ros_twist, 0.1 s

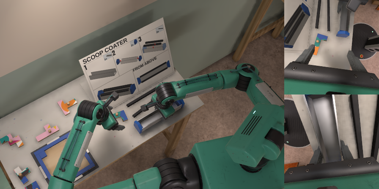R 427 158 25, 1 0 -100, 94 35 1, 44. L 401 368 144, 15 -47 -87, -95 -31 0, 90. Base. Camera -168 481 1498, 43 -16 -89, -23 -97 6

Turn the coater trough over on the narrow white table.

right_twist: {linear: {x: 0.000, y: 0.000, z: -0.020}, angular: {x: 0.00, y: 0.00, z: 0.00}}
right_gripper: {position: 0.034}
left_twist: {linear: {x: 0.000, y: 0.000, z: 0.000}, angular: {x: 0.00, y: 0.00, z: 0.00}}
left_gripper: {position: 0.090}
cmd_vel: {linear: {x: 0.000, y: 0.000}, angular: {z: 0.00}}
